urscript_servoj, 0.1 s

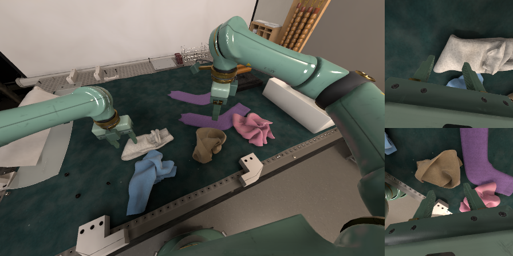R joints 94 39 -70 106 139 -135 53, 487 -176 984, 0 0 -100, 89 -45 0, 60. L joints 94 39 -93 99 114 -98 93, 515 178 859, 0 -3 -100, 5 -100 3, 60. Torso joints 259. Base. Camera 175 -17 1290, 63 -15 -76, -22 -97 0
servoj([1.6350, 0.6817, -1.2271, 1.8535, 2.4238, -2.3543, 0.9252]) # right
rq_move(117) # right
servoj([1.6421, 0.6839, -1.6273, 1.7217, 1.9960, -1.7165, 1.6223]) # left
rq_move(117) # left
set_torso([0.259])
set_base([0.000, 0.000, 0.0000])

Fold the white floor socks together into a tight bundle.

servoj([1.5984, 0.7057, -1.6195, 1.7182, 1.9494, -1.6743, 1.5818]) # left
set_base([0.000, 0.000, -0.0001])
